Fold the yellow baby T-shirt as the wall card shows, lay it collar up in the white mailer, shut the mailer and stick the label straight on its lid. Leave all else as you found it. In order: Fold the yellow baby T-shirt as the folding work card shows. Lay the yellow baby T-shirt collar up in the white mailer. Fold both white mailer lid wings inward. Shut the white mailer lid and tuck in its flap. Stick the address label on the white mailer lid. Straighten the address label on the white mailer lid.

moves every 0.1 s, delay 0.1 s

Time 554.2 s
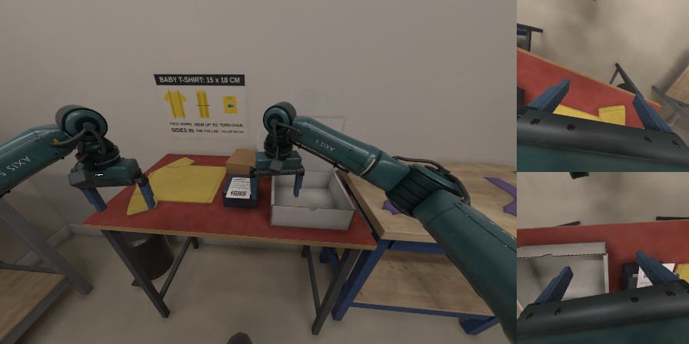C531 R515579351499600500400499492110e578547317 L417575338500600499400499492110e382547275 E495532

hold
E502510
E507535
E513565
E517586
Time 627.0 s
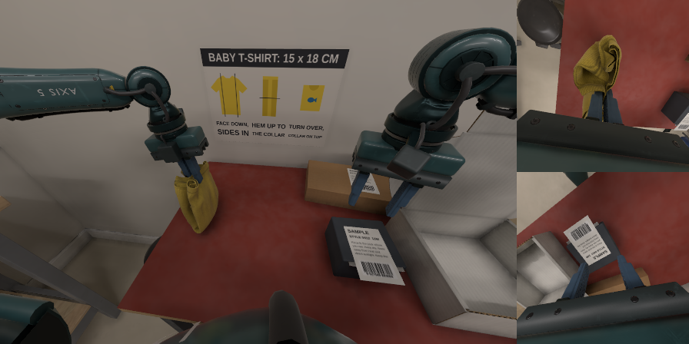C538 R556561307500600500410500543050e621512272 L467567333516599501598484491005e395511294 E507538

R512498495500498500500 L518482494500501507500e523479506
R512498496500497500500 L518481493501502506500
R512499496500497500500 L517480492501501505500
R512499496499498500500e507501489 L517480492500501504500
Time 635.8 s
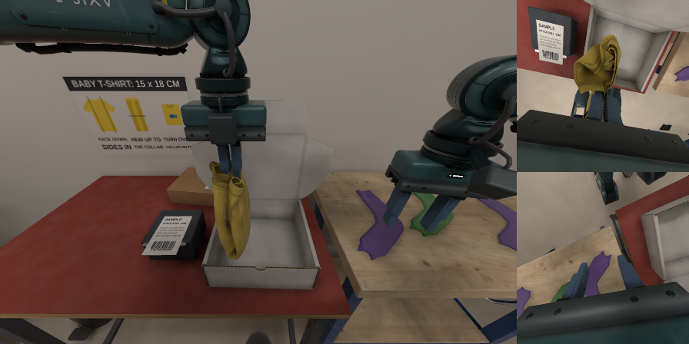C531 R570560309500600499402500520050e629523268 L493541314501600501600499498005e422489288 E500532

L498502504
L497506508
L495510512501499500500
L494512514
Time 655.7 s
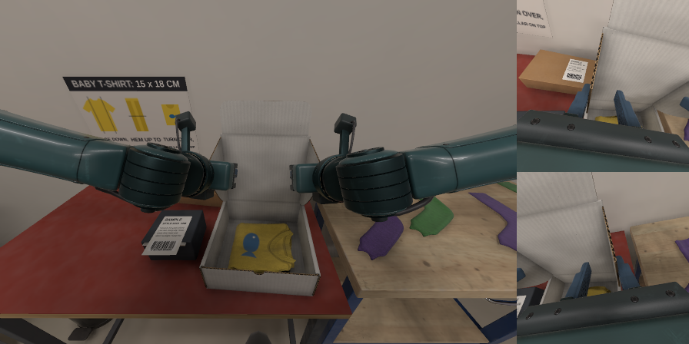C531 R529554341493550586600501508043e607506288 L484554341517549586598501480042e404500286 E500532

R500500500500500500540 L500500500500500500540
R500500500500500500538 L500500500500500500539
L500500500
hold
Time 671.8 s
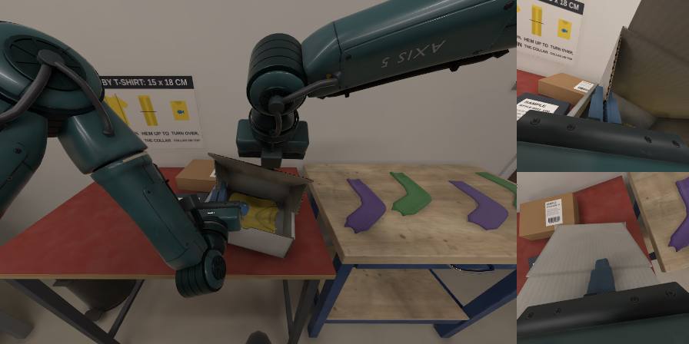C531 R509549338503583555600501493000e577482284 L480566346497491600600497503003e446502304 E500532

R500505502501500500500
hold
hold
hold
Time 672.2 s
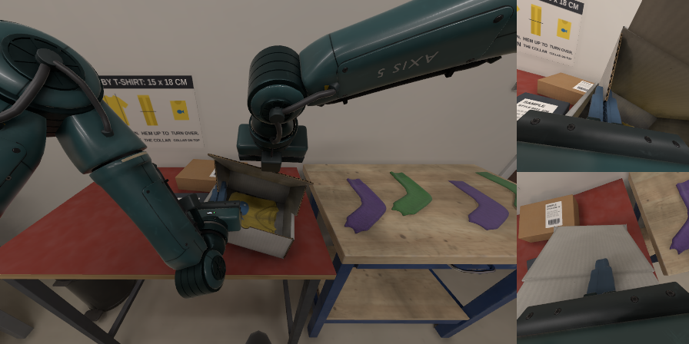C531 R509550339503582557600502493000e577482285 L480566346498491600600496502003e446502303 E500532

hold
R500502500
R500502499498500499500
R500499497496500499500
R499495495493500500500
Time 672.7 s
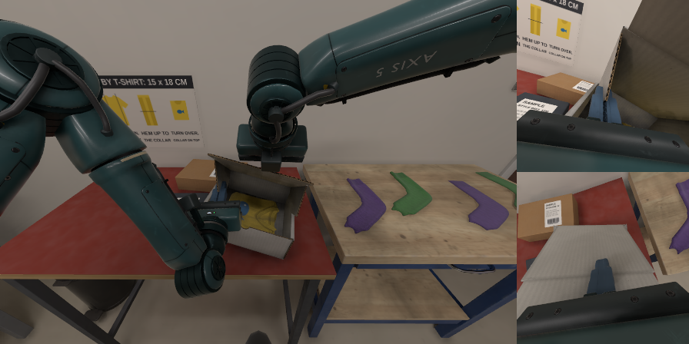C531 R509550338503583556600501493000e577482285 L480566346498492600600496502003e446502303 E500532

R499489494490500501500
R500484494488500501500
R500484496489500501500
R500487499491500500500
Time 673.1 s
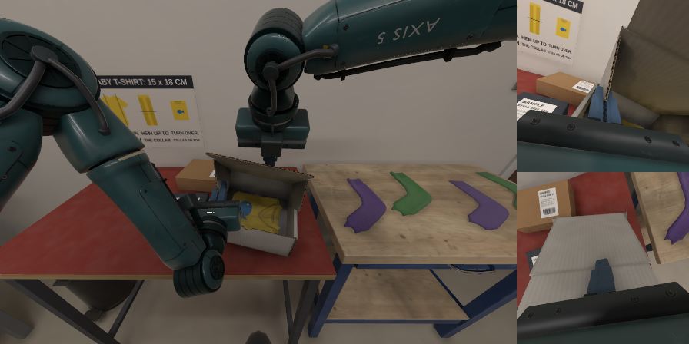C531 R509545335502590543600501493000e578484286 L480566346498492600600496501003e446502303 E500532

R500488502493500500500
R500488503493500500500
R501487504493500501500
R501488505493500501500
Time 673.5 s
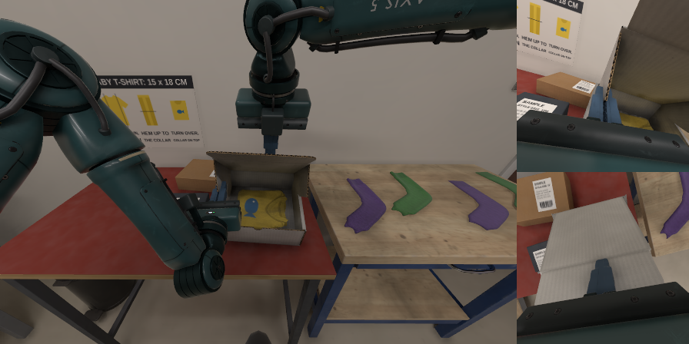C531 R509540336502595532600500493000e577485287 L480566346498492600600496501003e446502303 E500532

R501490507493500500500
R499492508492500500500
R499493509493500500500
R500494510494500500500
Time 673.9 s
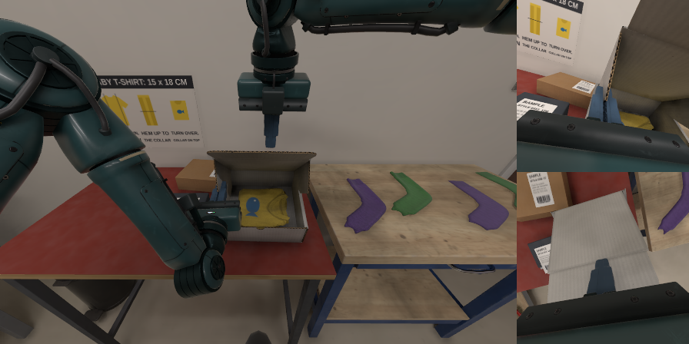C531 R509535339501598521600500493000e574487290 L480566346498492600600496502003e446502303 E500532

R501493511495500501500
R501493512496500501500
R501496508
hold
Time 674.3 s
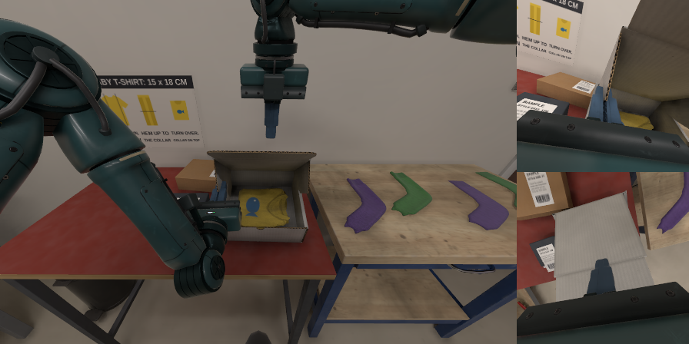C531 R509532343500599513600501493000e570489293 L480566346498492600600496502003e446502303 E500532

R500500500
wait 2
L500500499499500500500
L500501499498500500500
L499502498496500500500
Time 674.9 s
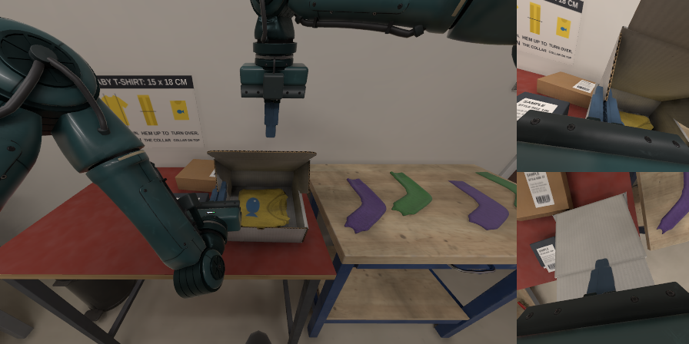C531 R509532343501599514600500493000e570489294 L480566346498493600600496502003e446502303 E500532

L499502497495500500500
L500503496495500500500
L500503496495500500500
L500503496494500499500
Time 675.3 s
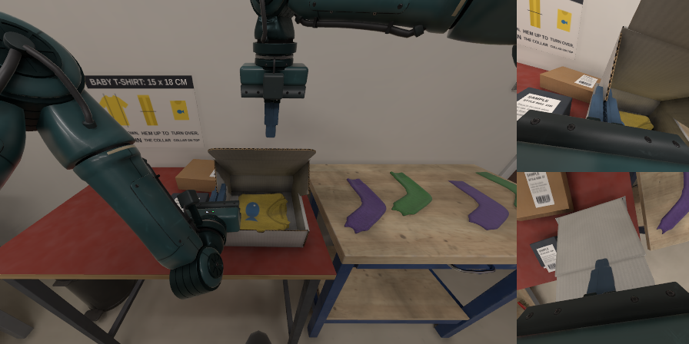C531 R509532343501599514600500493000e570489294 L480567344498501600600497502003e443500302 E500532

L500503497494500499500
L500504498494500500500
L500504500495500500500
L500503502496500500500
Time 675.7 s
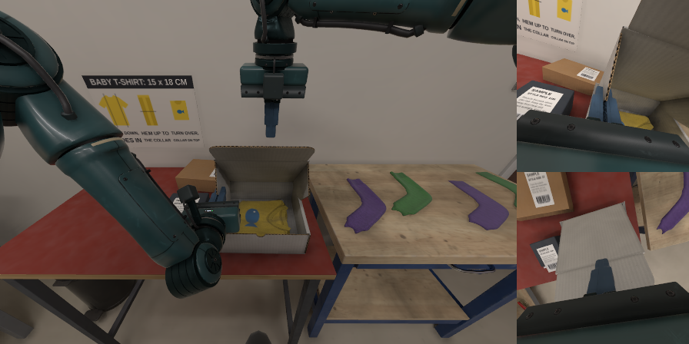C531 R509532343501599514600500493000e570489294 L480569343498511599600497503003e440498300 E500532

L501502504497500500500e492502500
L501501503e490505502
L500501502499500499500e490506503
Le494504502
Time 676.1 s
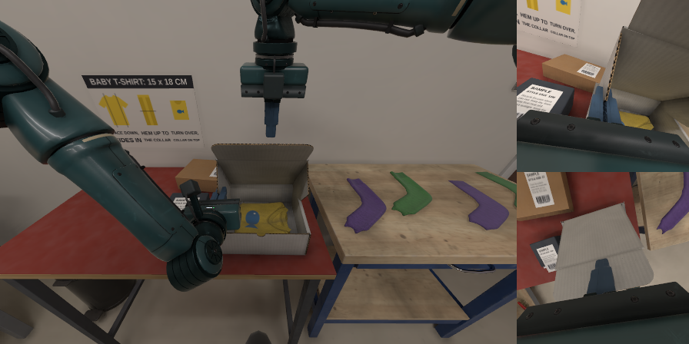C531 R509532343501599514600500493000e570489294 L480570344498515599600497503003e437498300 E500532

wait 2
L500500500
R499500500
R492501498499499500500
R485502496498498499500
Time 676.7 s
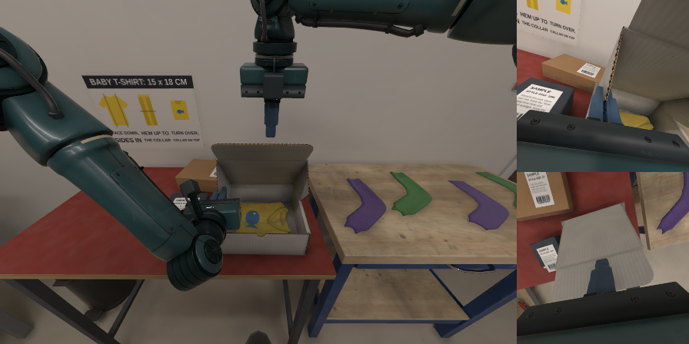C531 R509532343501599514600500493000e569489294 L480570344498515599600497503003e435499301 E500532

R484505494498497499500
R486507492498496500500
R491508490
R496508490e502496497 L500500500500500500517
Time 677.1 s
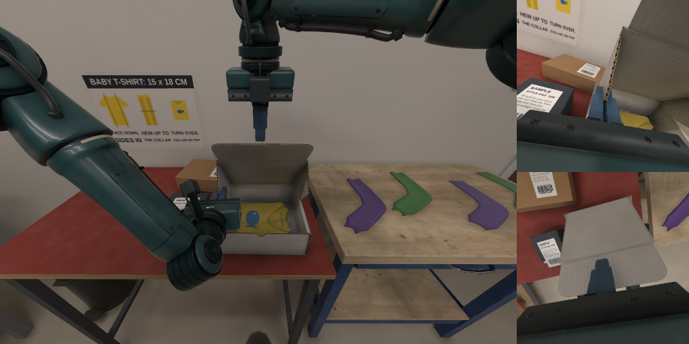C531 R503534341501599511600499497000e565490295 L480570344498515599600497503003e435499301 E500532

R499504493 L499500500
L498500498
L497499490
L497497481
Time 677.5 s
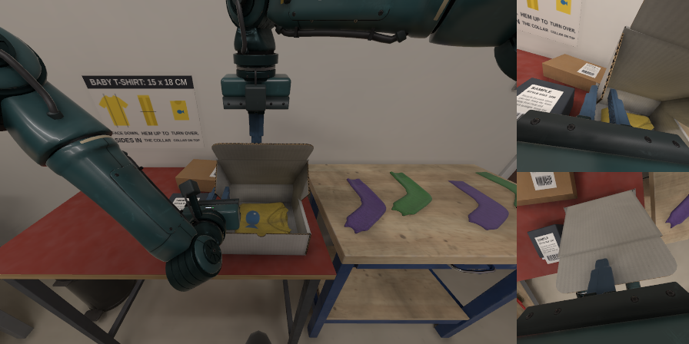C531 R502536338501599511600500498000e566489294 L480570344498515599600497503020e435499301 E500532

L498495477
L497494479500499500497e504496498
L490497488498493501507e502497498
L482500498497487502496e498500500
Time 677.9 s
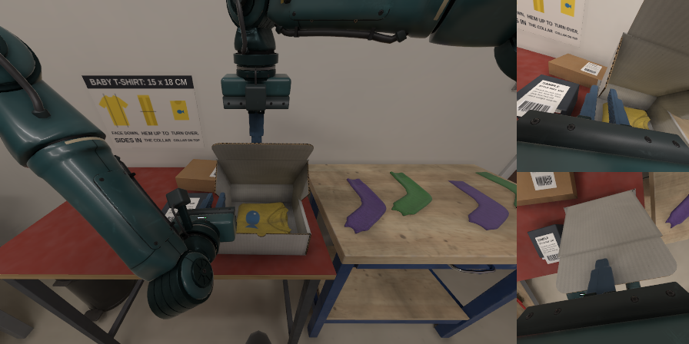C531 R502536338501599510600500498000e566489294 L479568335498515599600497503017e435498300 E500532

L481501504496484502500e497502501
L483501505495485501500
L487501506493493499500
L489501507490501496497
